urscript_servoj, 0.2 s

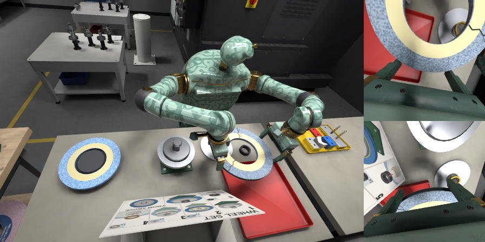R joints 130 37 -97 92 -99 108 -67, 550 -155 159, -1 18 -98, -100 5 2, 110. L joints 119 26 -80 83 -114 120 108, 562 89 163, -3 -20 -98, -100 5 2, 110. Torso joints 184. Base. Camera 848 -418 731, -64 22 -74, 21 97 10
servoj([2.2776, 0.6485, -1.6930, 1.5975, -1.7266, 1.8933, -1.1670]) # right
rq_move(0) # right
servoj([2.0723, 0.4552, -1.3950, 1.4531, -1.9858, 2.1009, 1.8772]) # left
rq_move(0) # left
set_torso([0.184])
set_base([0.000, 0.000, 0.0000])

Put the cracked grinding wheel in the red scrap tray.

servoj([2.2087, 0.5207, -1.6791, 1.4631, -1.7301, 1.8221, -1.1388]) # right
servoj([2.0425, 0.4843, -1.4251, 1.3653, -1.9843, 2.0655, 1.7604]) # left
